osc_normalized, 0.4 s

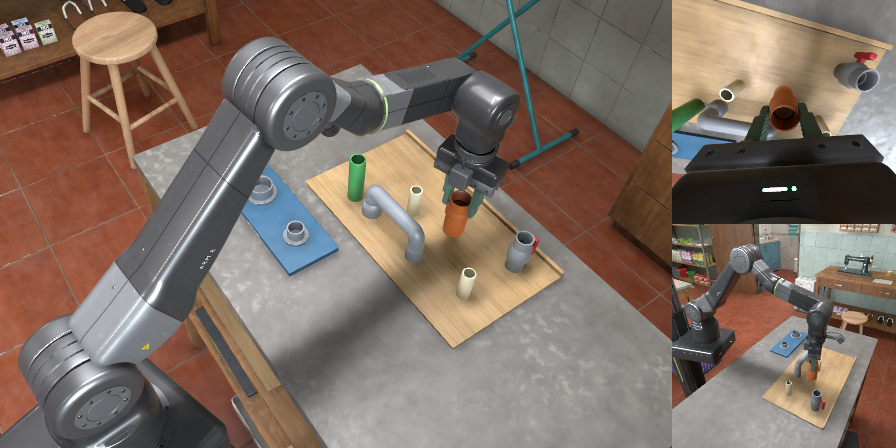R 695 -196 121, 0 0 -100, 1 -100 0, 40. Base. Camera -35 -462 958, 51 37 -77, 62 -79 3

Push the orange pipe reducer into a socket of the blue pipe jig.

[-0.117, 0.289, 0.418, 0.001, -0.004, 0.126, 0.97, 0.000, 0.000, 0.000]
